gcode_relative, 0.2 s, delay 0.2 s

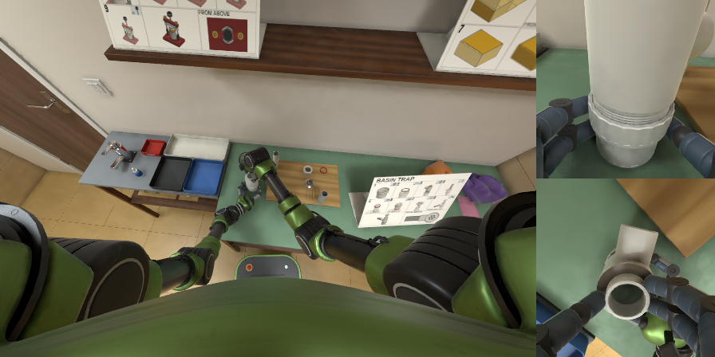R 544 78 941, 0 -1 -100, -72 -69 1, 35, tips 0 -26 145, 12 25 146, -12 26 147. L 538 80 827, 94 -25 -24, -25 -97 0, 53, tips 0 37 145, 12 -35 146, -12 -31 146. Base. Camera 97 0 1764, 46 -1 -89, -2 -100 0

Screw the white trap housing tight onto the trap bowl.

T1 G91 G1 X-0.5 Y-0.1 Z0.1 A-0.1 B0.1 C22.4 S42.0
T1 M100 (index) 0.0 1.3 0.0
T1 M100 (middle) 0.0 1.2 0.0
T2 G91 G1 X0.0 Y0.0 Z0.0 A0.0 B0.0 C0.0 S38.7
